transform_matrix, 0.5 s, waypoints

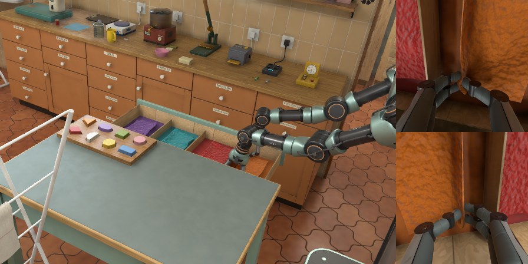R 639 -84 722, 18 1 -98, 98 2 18, 1, tips 0 -9 143, 12 10 145, -12 9 145. L 637 110 722, 18 0 -98, -98 -2 -18, 0, tips 0 7 142, 12 -8 145, -12 -9 146. Base. Camera 179 1504 1811, 36 -78 -52, -88 -47 9
right matrix: -0.019 0.984 0.179 0.639 1.000 0.018 0.005 -0.084 0.002 0.179 -0.984 0.722; gripper: 0.001; thumb: 0.000 -0.009 0.143; index: 0.012 0.010 0.145; middle: -0.012 0.009 0.145
left matrix: 0.019 -0.984 0.180 0.637 -1.000 -0.018 0.004 0.110 -0.001 -0.180 -0.984 0.722; gripper: 0.000; thumb: 0.000 0.007 0.142; index: 0.012 -0.008 0.145; middle: -0.012 -0.009 0.146
base: 0.000 0.000 0.000

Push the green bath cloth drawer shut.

right matrix: -0.018 0.991 0.136 0.640 1.000 0.018 0.003 -0.084 0.000 0.136 -0.991 0.757; gripper: 0.030; thumb: 0.000 -0.024 0.145; index: 0.012 0.023 0.147; middle: -0.012 0.022 0.147
left matrix: 0.019 -0.990 0.138 0.637 -1.000 -0.020 0.000 0.109 0.002 -0.138 -0.990 0.757; gripper: 0.029; thumb: 0.000 0.023 0.146; index: 0.012 -0.023 0.146; middle: -0.012 -0.022 0.147
